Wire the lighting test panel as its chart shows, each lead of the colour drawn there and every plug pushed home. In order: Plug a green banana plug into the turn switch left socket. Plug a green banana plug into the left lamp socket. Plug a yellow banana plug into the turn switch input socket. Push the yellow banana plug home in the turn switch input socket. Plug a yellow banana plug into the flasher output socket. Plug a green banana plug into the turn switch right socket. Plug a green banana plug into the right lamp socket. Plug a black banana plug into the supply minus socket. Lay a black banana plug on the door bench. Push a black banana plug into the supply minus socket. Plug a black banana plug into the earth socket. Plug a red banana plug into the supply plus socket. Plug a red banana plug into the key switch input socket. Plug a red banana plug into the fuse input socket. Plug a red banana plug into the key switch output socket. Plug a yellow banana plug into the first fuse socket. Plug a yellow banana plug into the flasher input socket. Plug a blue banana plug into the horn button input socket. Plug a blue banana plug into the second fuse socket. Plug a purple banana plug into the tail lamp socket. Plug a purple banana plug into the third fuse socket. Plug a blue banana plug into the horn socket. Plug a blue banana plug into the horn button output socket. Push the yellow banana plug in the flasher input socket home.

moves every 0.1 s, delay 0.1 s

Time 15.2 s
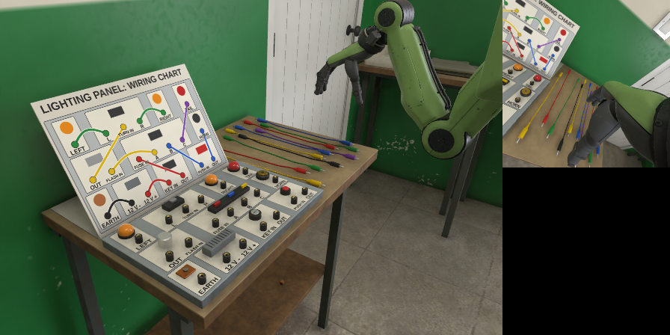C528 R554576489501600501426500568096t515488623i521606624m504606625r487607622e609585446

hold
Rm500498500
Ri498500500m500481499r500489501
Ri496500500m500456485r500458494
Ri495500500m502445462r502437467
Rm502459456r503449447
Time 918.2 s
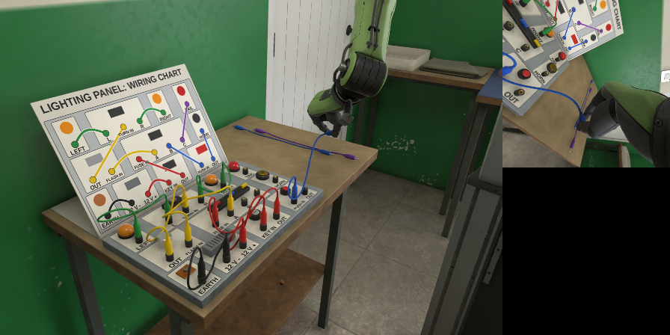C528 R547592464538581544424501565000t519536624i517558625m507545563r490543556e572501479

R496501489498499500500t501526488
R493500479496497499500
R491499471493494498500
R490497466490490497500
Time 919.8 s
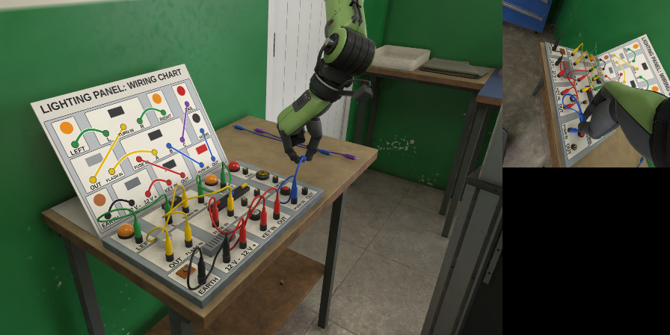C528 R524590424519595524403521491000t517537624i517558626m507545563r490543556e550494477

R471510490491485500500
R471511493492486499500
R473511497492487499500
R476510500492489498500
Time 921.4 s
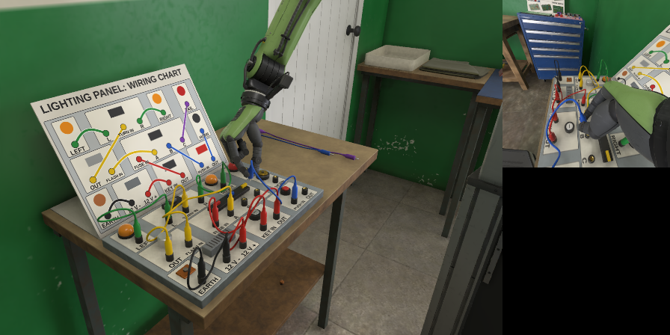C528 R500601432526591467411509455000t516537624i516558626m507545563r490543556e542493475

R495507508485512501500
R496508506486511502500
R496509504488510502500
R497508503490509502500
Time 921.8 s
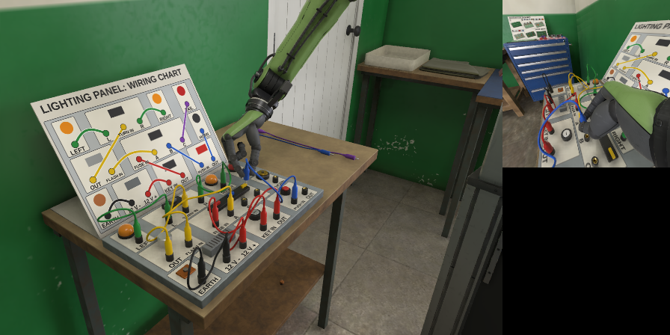C528 R497603435517582445405499469000t516537624i516558626m507545563r490543556e552506473

R498507502493507501500t501525490i506471485
R499505501495505501500
R500503500497503501500
R500502500
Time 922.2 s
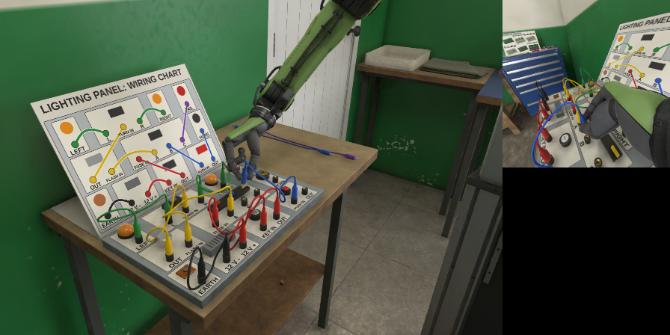C528 R496605435510576435403494478000t514536624i516557625m507545563r490543556e556515469

Rt505526489
hold
hold
hold
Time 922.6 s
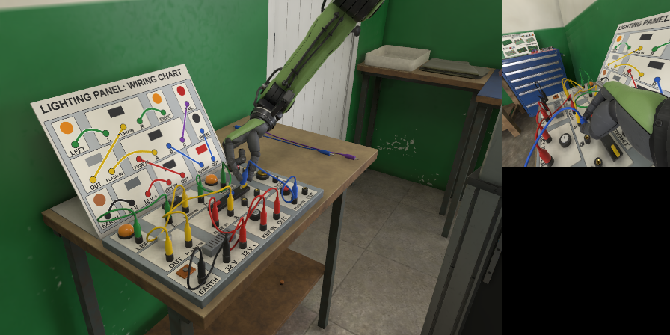C528 R496605435509575435402494479000t512536624i516556625m507545563r490543556e557516469

Rt507527488i506473486
hold
hold
hold
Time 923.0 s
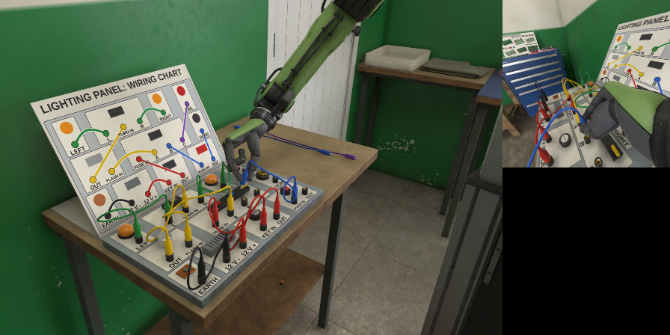C528 R496605435510575435402494479000t513536624i516557625m507545563r490543556e557516469

hold
hold
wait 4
Rt508527489
hold
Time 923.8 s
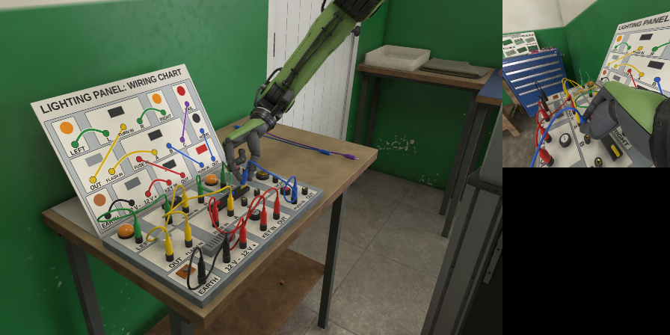C528 R496605435510575435402494479000t513536624i516557625m507545563r490543556e557516469

hold
hold
Ri505473487
hold
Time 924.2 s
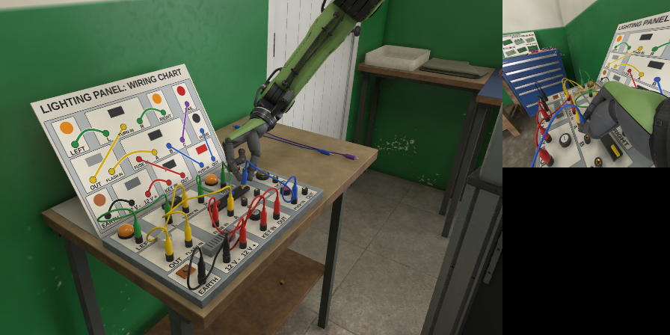C528 R496605435510575435402494479000t516535624i516556625m507545563r490543556e557516469

hold
R500500500500501499500
R500500500499502498500
R501501500499503498500
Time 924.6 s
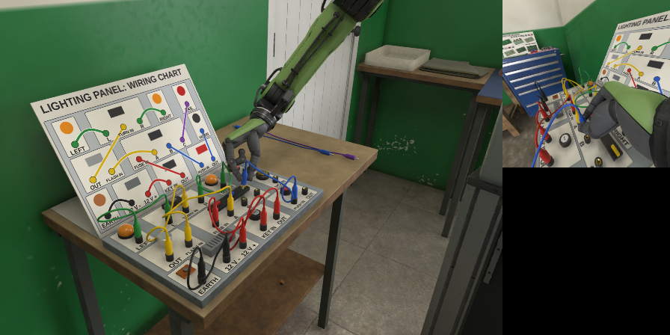C528 R496605435510575435402495480000t516535624i517557625m507545563r490543556e557516469

R501503500499503497500
R500503500499504497500
R500503500499504497500
R500503500499504497500
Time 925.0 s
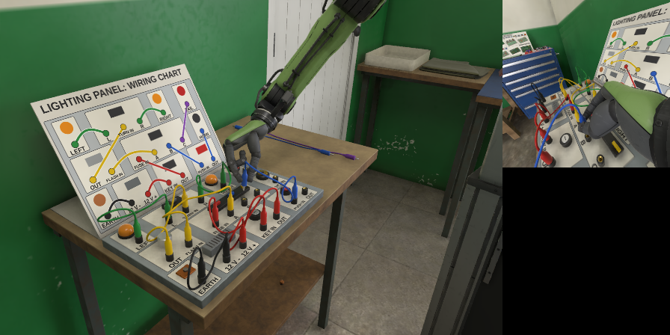C528 R496606435509574433401499485000t516535624i517557625m507545563r490543556e557516469

R501503499499504497500
R501503499499504497500
R500503499499504497500
R500502500499504497500
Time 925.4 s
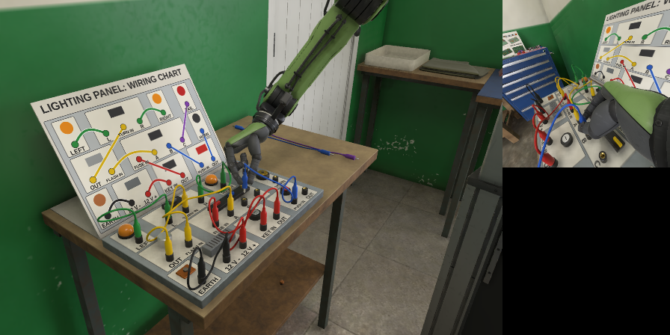C528 R496608435509572431400503491000t516535624i517557625m507545563r490543556e558517468

R500502500499504497500
R500503500499504497500t502529487
R500503500499504497500
R501503500499504497500
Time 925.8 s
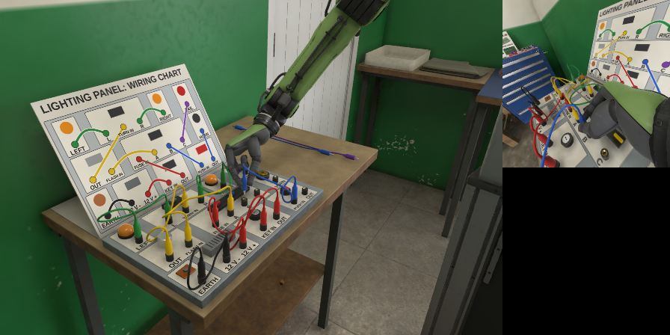C528 R495609435508570429400508496000t515536624i517557625m507545563r490543556e558518468

R501503499499504497500
R501503499499504497500
R500503499499504497500
R500502499499503498500
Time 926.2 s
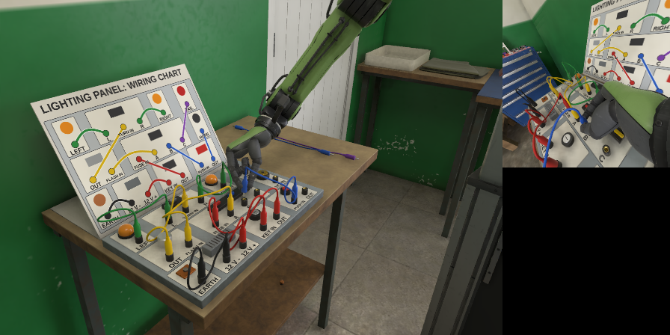C528 R496610435507569428401512502000t512537624i517557626m507545563r490543556e559518468

R500501499499502499500
R500501500
hold
hold
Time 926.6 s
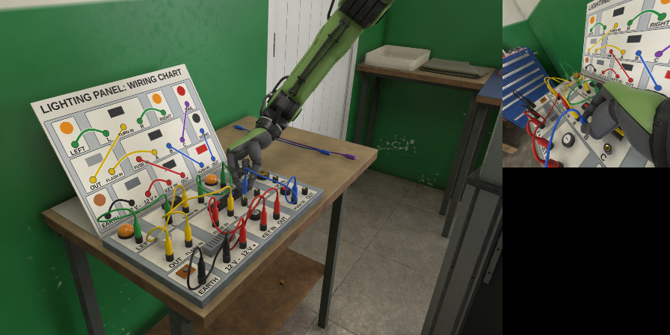C528 R496611435506568427401514505000t511537624i517557626m507545563r490543556e560519468

hold
R500500500500501499500
hold
R500500500501502498500
R500501500501503497500
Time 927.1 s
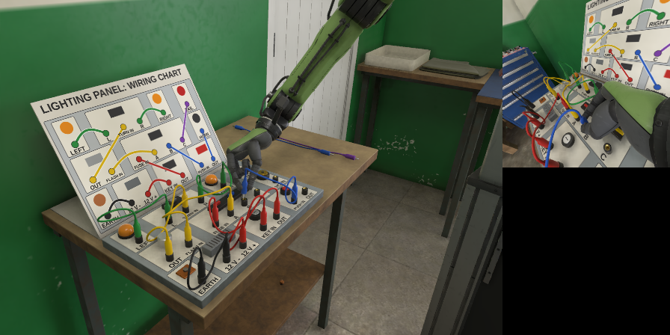C528 R495611435506568427401514505000t511537624i517557626m507545563r490543556e560519468

R501501500500503497500
R501501500500503498500
R501502500
R501503500501502499500
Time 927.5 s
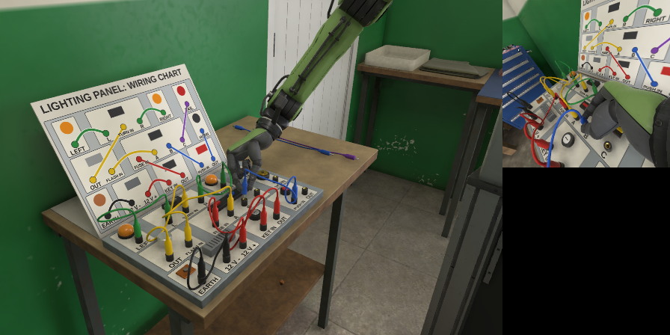C528 R495611435506568427402518509000t511537624i517557626m507545563r490543556e560518468

R501503500
R501503499500501500500
R500503499
R500502500500501500500
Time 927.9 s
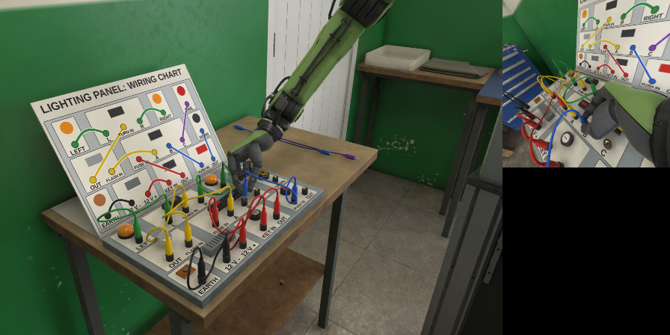C528 R496613435505568427403519512000t511537623i517557625m507545563r490543556e560519468

R499501500
hold
R500501499
hold
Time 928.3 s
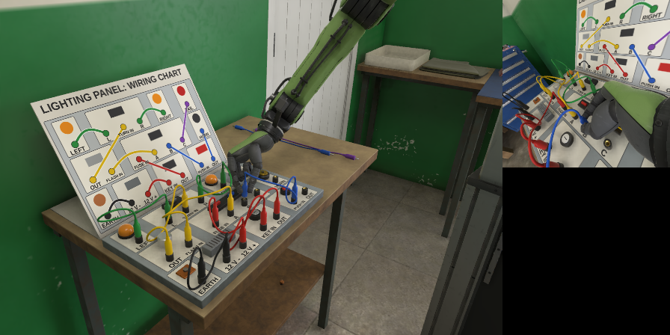C528 R496613435504568427403519513000t511537624i517557625m507545563r490543556e561519468

hold
hold
R500502500500501500500
R500504500
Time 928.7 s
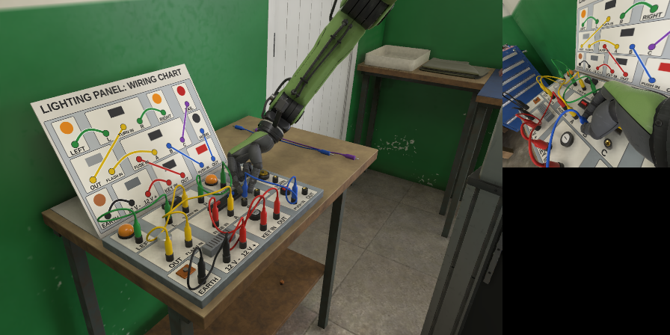C528 R496613435504568427403519513000t511537624i517557625m507545563r490543556e561519468

R500505500500502500500
R500505500500502500500
R500505500500502500500
R500505500500502500500
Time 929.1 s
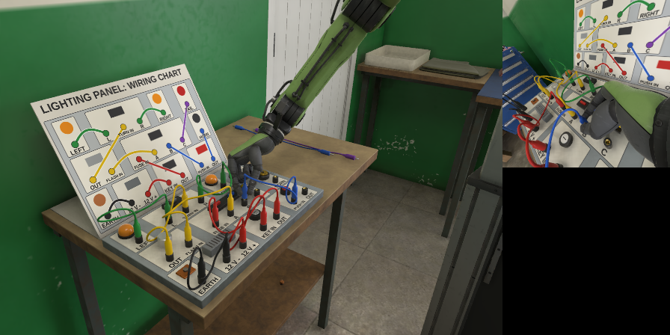C528 R495614435502568427403519515000t512536624i517557625m507545563r490543556e561521467

R500506500
R501507500500502500500
R501507500500502500500
R501506499
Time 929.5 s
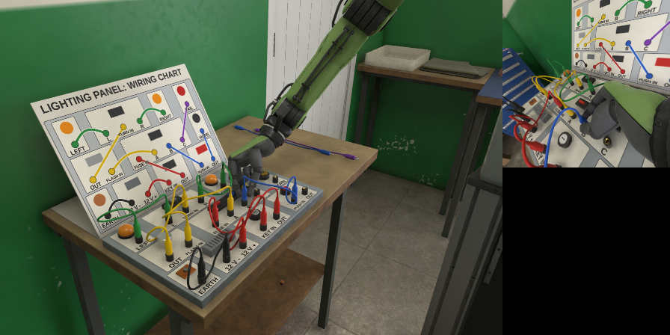C528 R495616436500568426403519517000t513536624i517556625m507545563r490543556e562522465

R501507499
R501507499501501499500
hold
hold
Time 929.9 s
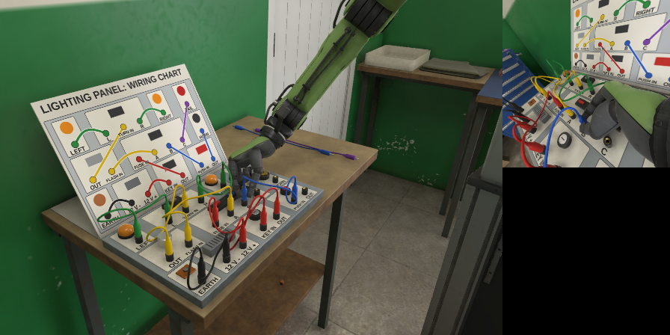C528 R495616436499568427403518518000t513536624i518556625m507545563r490543556e562523465

R502504499
R502503499501500500500
R501501500501499500500
R501499500500499500500
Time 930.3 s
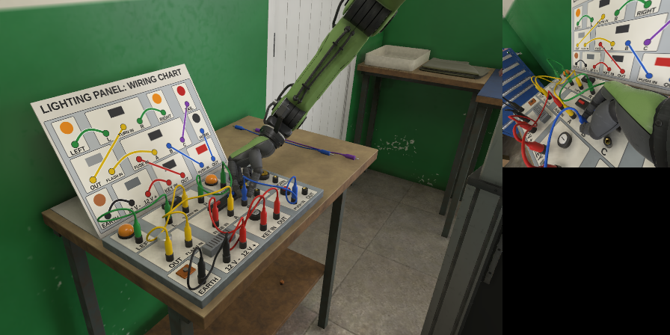C528 R495616436500568427403519517000t513536624i518556625m507545563r490543556e562523465

R501499500500499500500
R501498500
hold
hold
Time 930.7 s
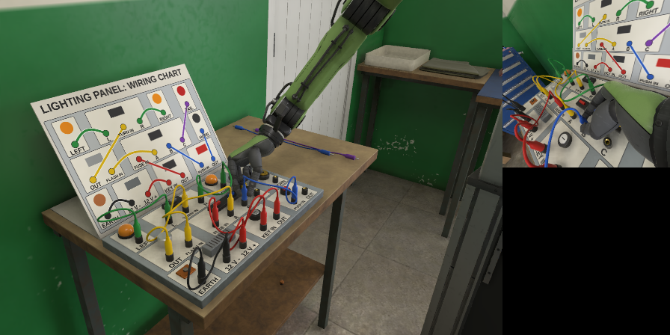C528 R495615435502568427403519516000t511536624i517556625m507545563r490543556e561522466

hold
Rt504514495i502485494
R501499500500500500500t501500500i500499500
Rt500498500i500501500
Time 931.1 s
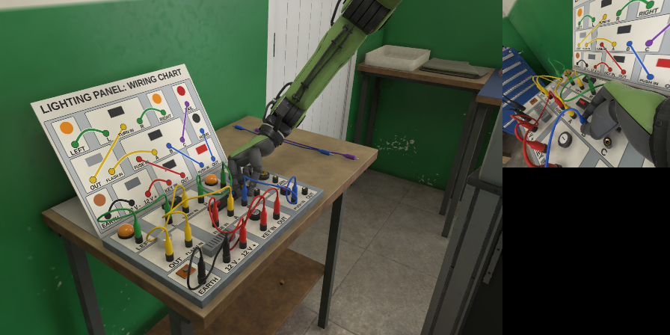C528 R495615436502568427403519516000t511536624i517557626m507545563r490543556e561522466

Rt500497500i499502500
Rt500497500i499503500
Rt501494500i499506499m500500502r500499502
Rt503495500i499506499m500501504r500498506
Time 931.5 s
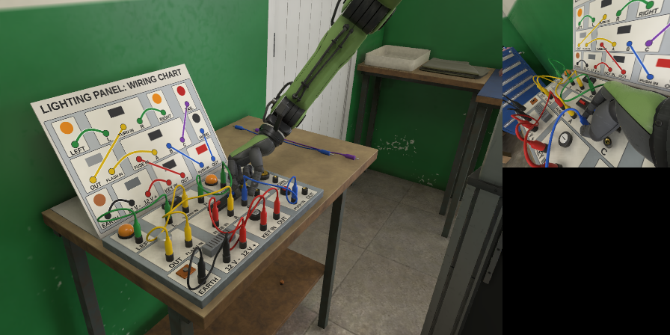C528 R495615436502568427403519515005t511532624i516561626m507545563r490543556e562521466

Rm500499504r500497507
Rt503499500i499501500m500498507r500498506
Rr500500504
Rm499501504r500500503
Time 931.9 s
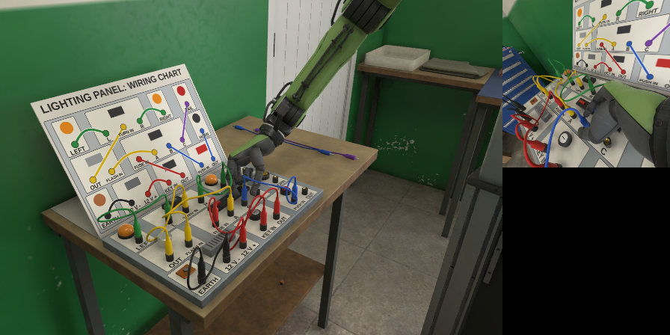C528 R495615436502568427403519515011t514528624i515566625m507543569r490540563e562521466

Rm499500502
Rm500500502
Rm500500502
Rm500500502
R500499500
R500498502501499500500
R500495505501498500500
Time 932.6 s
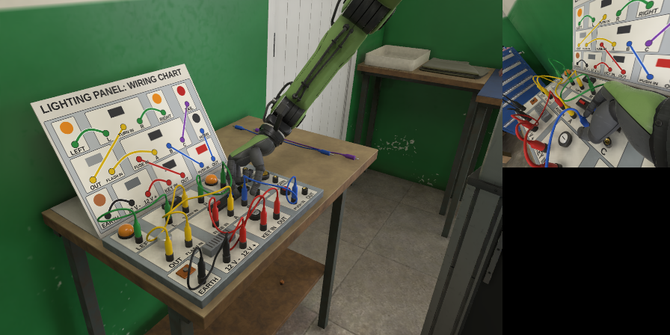C528 R495615436502568427403519515011t515528624i515565625m506543574r490540566e561521466

R500492508501496500500
R500488511501495500500
R499484513501493500500
R498479514502491500500
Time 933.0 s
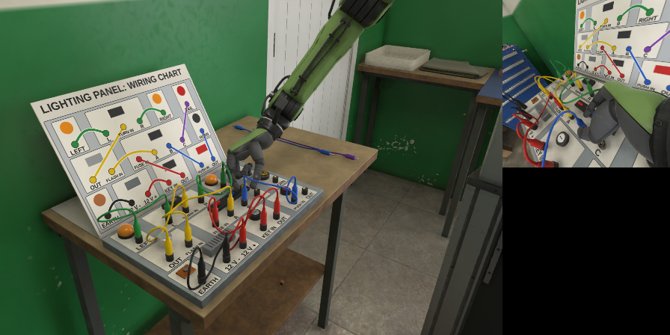C528 R496612439505569428402519511011t515528624i515565625m506543574r490540566e560518468

R497475513502488500500
R496472510501486500500
R496471505501485501500
R497473500500484501500
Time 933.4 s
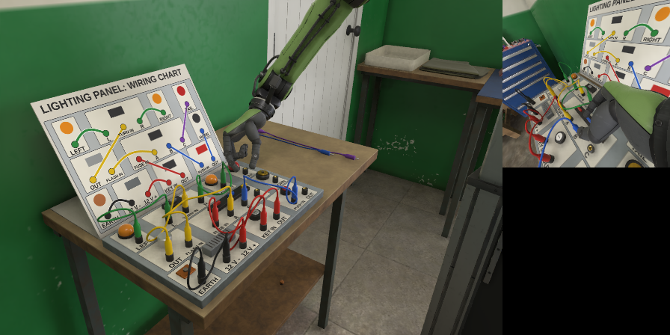C528 R495602444517571432402519495011t515528624i515565625m506543574r490540566e553508473

R498474497500483500500
R498477496500485500500
R499482496499488500500
R501487498499491500500
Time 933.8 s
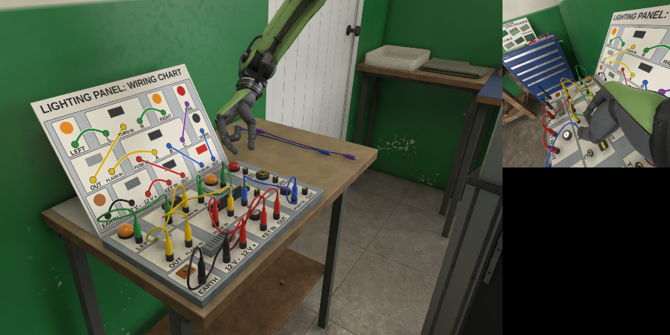C528 R495591444532572438406518472011t515528624i515565625m506543574r490540566e545498474

R501491499500494500500
R501495499500497500500
hold
hold
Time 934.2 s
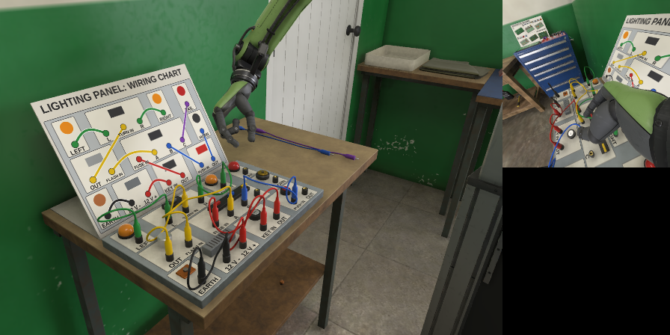C528 R495587443538571441409518463011t515528624i515565625m506543574r490540566e541495474

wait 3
B500500494
B500500484
B500500471
R501500501 B500500459
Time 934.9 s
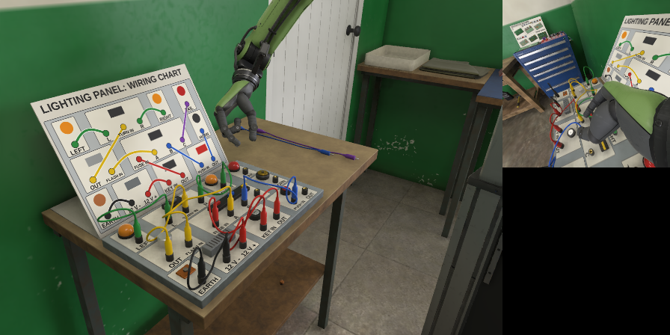C528 R496587445537571440408518465011t515528624i515565625m506543574r490540566e543495475

R501500502 B500500448
B500500439
B500500432
R501500500 B500500427
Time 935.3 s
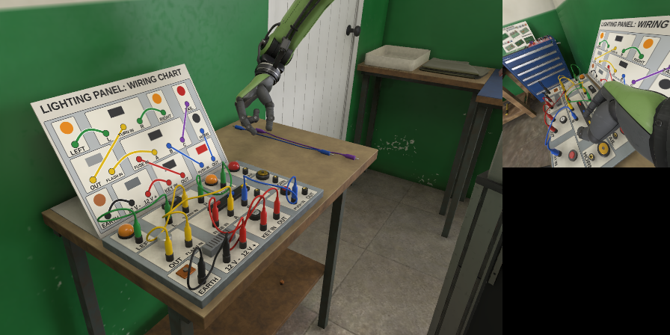C528 R507587463528571436404518479011t515528624i515565625m506543574r490540566e558495485

B500500423
B500500422
B500500422
B500500423
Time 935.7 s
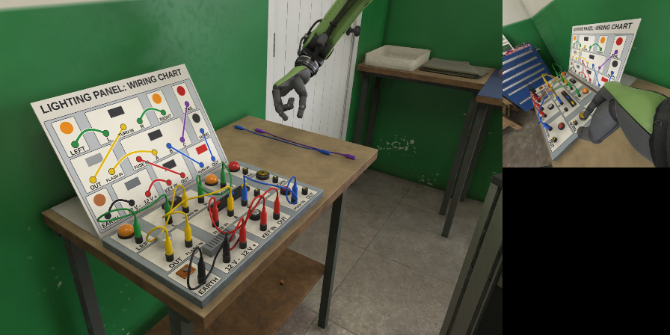C528 R529587486512571431402518501011t515528624i515565625m506543574r490540566e583495496

B500500427
B500500434
B500500442
B500500451
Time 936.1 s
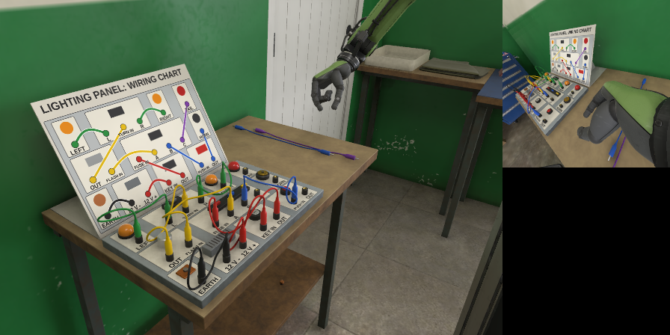C528 R553587503497571430404518522011t515528624i515565625m506543574r490540566e609495501

B500500461
R499499499 B500500472
B500500485
R498499499
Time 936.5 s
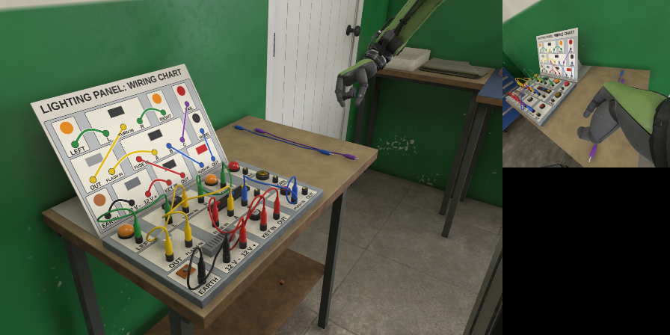C528 R569587510489571431407518534011t515528624i515565625m506543574r490540566e623495501

hold
R499500499
hold
hold
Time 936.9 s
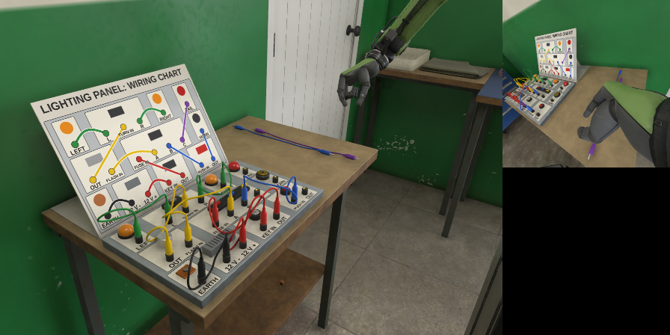C528 R569587510488571431408518534011t515528624i515565625m506543574r490540566e624495501

R499502502502500500500
R496504504504501499500
R493508507508501498500
R491512511513502497500
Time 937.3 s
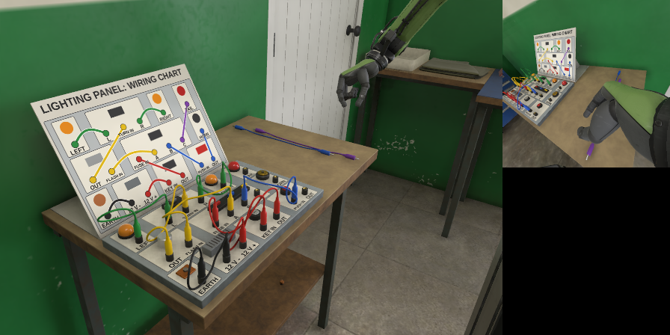C528 R569588511488573433408517535011t515528624i515565625m506543574r490540566e624495501

R489515514516503496500
R487515515518503496500
R487515516518504496500
R488514516518505496500
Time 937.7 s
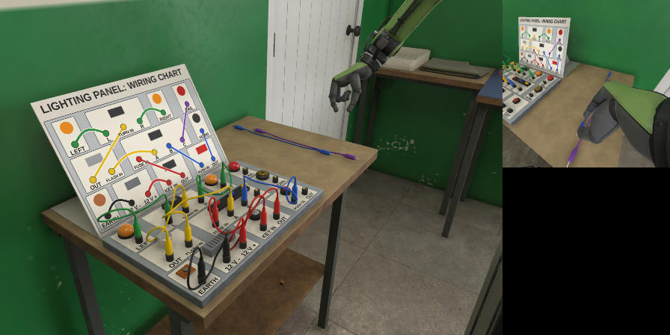C528 R564595517490586451410514542011t515528624i515565625m506543574r490540566e622494502

R488513515518506496500
R488512515518507497500
R489510514517509497500
R491509514516510497500
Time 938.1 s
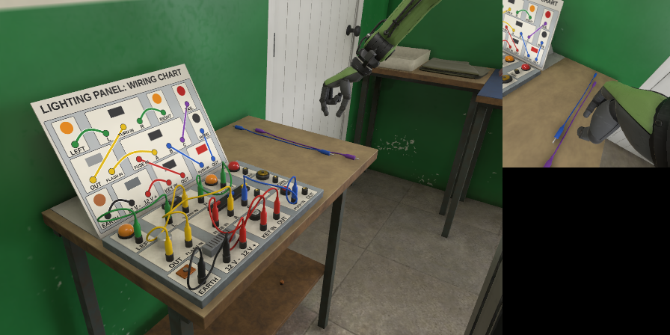C528 R559601525492597476415506552011t515528624i515565625m506543574r490540566e622496501

R492508514515511497500
R492506513514512497500
R493505512513513496500
R494504511513514496500
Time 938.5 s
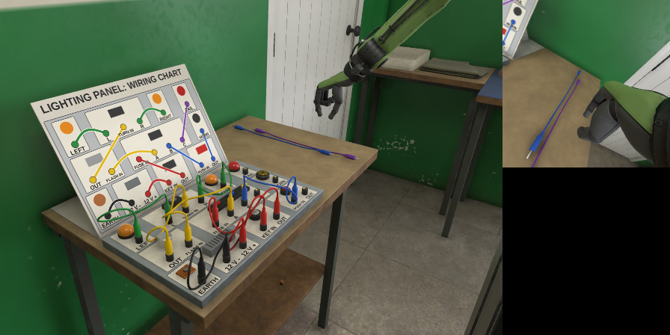C528 R556605532495600498425498566011t515528624i515565625m506543574r490540566e623502499

R494502510512514495500
R495501509510515495500
R496501507509516495500
R497501506508517494500
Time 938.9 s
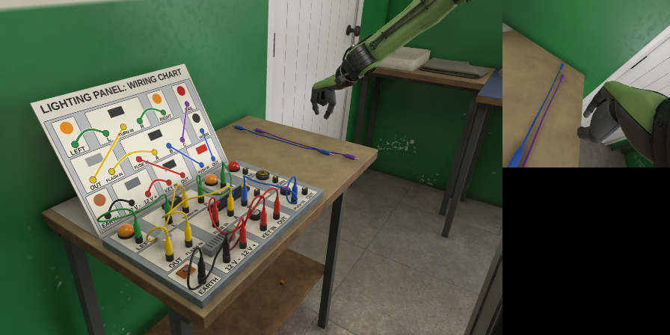C528 R554606537504599515440490579011t515528624i515565625m506543574r490540566e622510495

R497500505507517493500
R499500503505517493500
R500499501504517493500
R501499500503517492500
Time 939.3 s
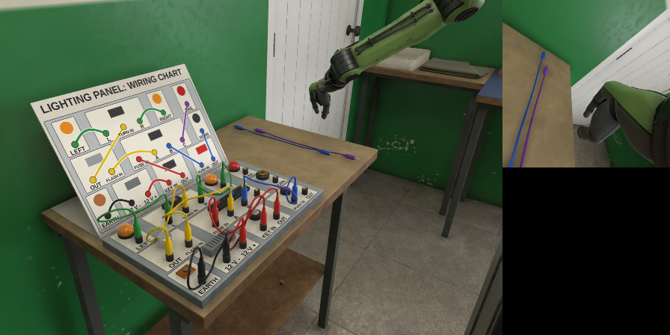C528 R553607540518596522460487591011t515528624i515565625m506543574r490540566e617520490

R501499499502517492500
R503499498501517492500
R504499497500517491500
R504499495499517491500
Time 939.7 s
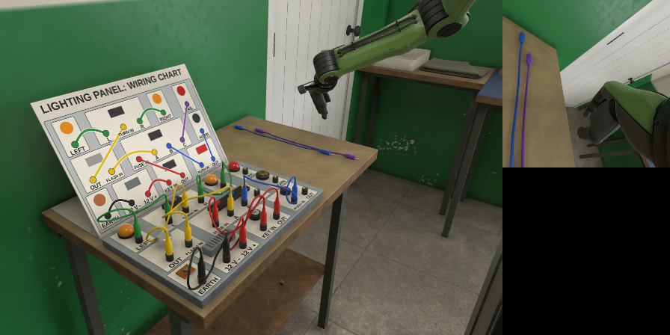C528 R555607540534592517483488598011t515528624i515565625m506543574r490540566e608527485

R505499493498517491500
R505500491497517491500
R506500489496516491500
R507500487495516491500
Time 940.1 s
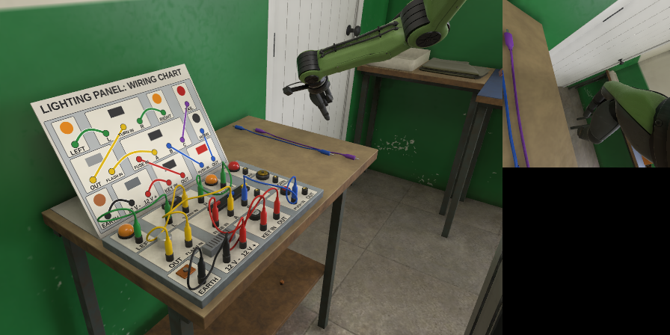C528 R558607537548587503507492599011t515528624i515565625m506543574r490540566e597532481

R508500485495516491500
R508500483494515491500
R509500481494515490500
R510500480494515490500
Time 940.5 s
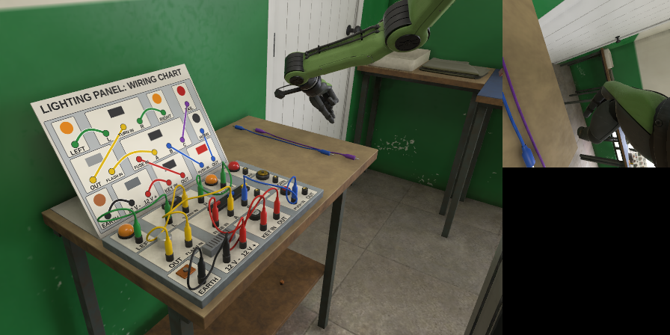C528 R562607530558580484529497596011t515528624i515565625m506543574r490540566e586533478

R511500478493515490500
R511499477493514490500
R512500476493513490500
R512500476494512491500
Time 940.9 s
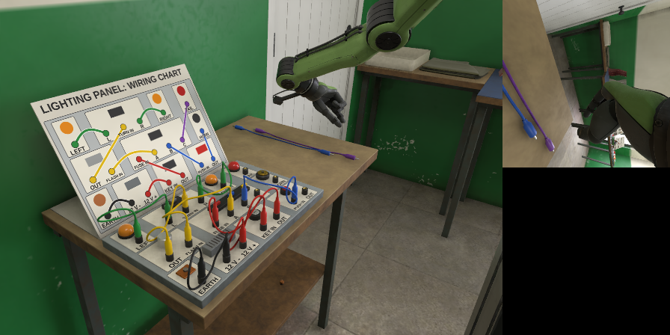C528 R567607520564568463550501587011t515528624i515565625m506543574r490540566e575532475

R510500478495510492500
R508500482495507494500
R506500488497504496500
R505500493498503497500
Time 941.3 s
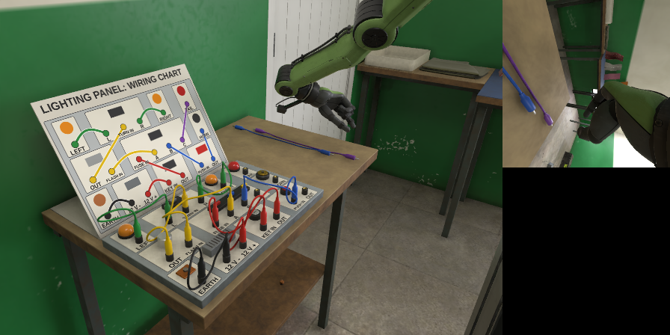C528 R572607510564557449562501579011t515528624i515565625m506543574r490540566e568531472

hold
R500500499
hold
hold
